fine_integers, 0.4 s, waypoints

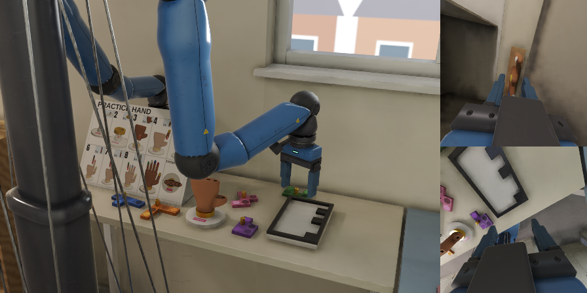R 390 -341 179, 0 0 -100, -21 -98 0, 74. L 590 316 95, -1 7 -100, 99 17 0, 38. Base. Camera -655 -769 741, 78 50 -37, 54 -84 0
38974,-34087,17922,31219,-3289,-26,7412,59019,31639,9471,-19875,-23643,-678,3771,0,0,0

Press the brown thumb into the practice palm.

38978,-34097,17921,31220,-3289,-26,7412,59391,31657,5565,-19873,-23653,-691,3771,-4,0,-1
